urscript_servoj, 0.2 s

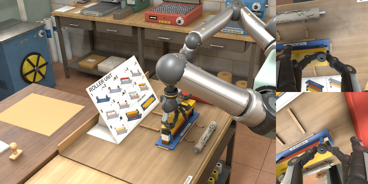R joints 123 26 -120 108 -67 23 -77, 505 -127 983, 0 0 -100, -40 -92 0, 21, tips 0 -20 144, 23 82 143, 0 18 146, -23 88 141. L joints 125 28 -120 117 -65 22 75, 468 128 984, 0 0 -100, 18 98 0, 21, tips 0 19 144, 23 -86 142, 0 -19 146, -23 -80 144. Torso joints 700. Base. Camera -54 1201 1825, 47 -73 -49, -86 -51 -5
servoj([2.1444, 0.4486, -2.0959, 1.8880, -1.1669, 0.4033, -1.3427]) # right
rq_move(213) # right
set_thumb([0.000, -0.020, 0.144]) # right
set_index([0.023, 0.082, 0.143]) # right
set_middle([0.000, 0.018, 0.146]) # right
set_ring([-0.023, 0.088, 0.141]) # right
servoj([2.1892, 0.4861, -2.0948, 2.0392, -1.1392, 0.3812, 1.3138]) # left
rq_move(213) # left
set_thumb([0.000, 0.019, 0.144]) # left
set_index([0.023, -0.086, 0.142]) # left
set_middle([0.000, -0.019, 0.146]) # left
set_ring([-0.023, -0.080, 0.144]) # left
set_torso([0.700])
set_base([0.000, 0.000, 0.0000])

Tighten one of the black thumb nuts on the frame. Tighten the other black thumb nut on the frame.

servoj([2.1141, 0.4620, -2.0556, 1.8817, -1.2078, 0.3864, -0.9026]) # right
rq_move(243) # right
set_thumb([0.000, -0.001, 0.136]) # right
set_index([0.023, 0.081, 0.144]) # right
set_middle([0.000, -0.013, 0.130]) # right
set_ring([-0.023, 0.086, 0.142]) # right
servoj([2.2209, 0.4708, -2.1372, 2.0471, -1.0929, 0.3942, 0.8832]) # left
rq_move(243) # left
set_thumb([0.000, 0.000, 0.135]) # left
set_index([0.023, -0.084, 0.143]) # left
set_middle([0.000, 0.010, 0.131]) # left
set_ring([-0.023, -0.078, 0.145]) # left
set_torso([0.701])
set_base([0.000, 0.000, 0.0001])
